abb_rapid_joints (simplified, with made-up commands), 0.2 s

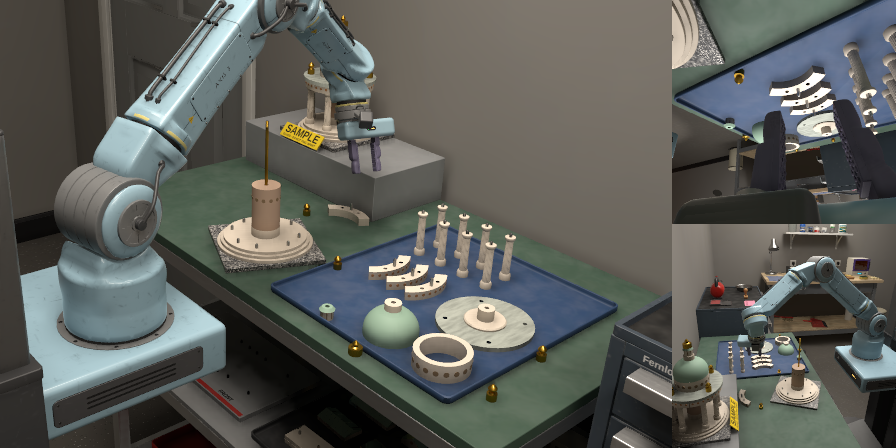R joints -11 45 7 81 -47 80 -69, 618 89 160, -10 -35 -93, 97 -26 0, 33. Torso joints 530. Camera -429 -1001 729, 61 67 -42, 75 -66 5
MoveAbsJ [-11.4,45.2,6.5,81.5,-47.4,79.8,-68.9], v10, fine, tool0;
g_MoveTo 33.3;
Set_torso [529.6];

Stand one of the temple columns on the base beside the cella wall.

MoveAbsJ [-2.7,46.2,8.5,79.2,-43.6,74.7,-75.2], v400, fine, tool0;
g_MoveTo 29.3;
